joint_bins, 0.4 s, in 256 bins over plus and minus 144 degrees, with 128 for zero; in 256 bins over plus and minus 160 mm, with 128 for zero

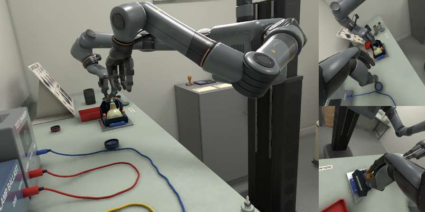R joints 79 61 -65 73 130 -97 -90, 584 -222 119, 0 1 -100, -55 84 1, 17, tips 17 29 123, 25 64 125, 6 62 124, -13 42 57. L joints 63 40 -30 97 88 -89 -20, 583 37 187, 0 0 -100, -17 99 0, 30, tips 17 -24 123, 26 -70 125, 6 -71 125, -13 -40 67. Torso joints 580. Base. Camera 794 788 322, -38 -89 -26, -90 42 -10

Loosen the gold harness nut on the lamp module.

128 128 128 128 128 128 128 62 127 124 128 128 131 128 128 131 128 128 128 128 128 128 128 128 128 128 128 82 128 128 128 128 128 128 128 128 128 128 128 128 128 128 128 128
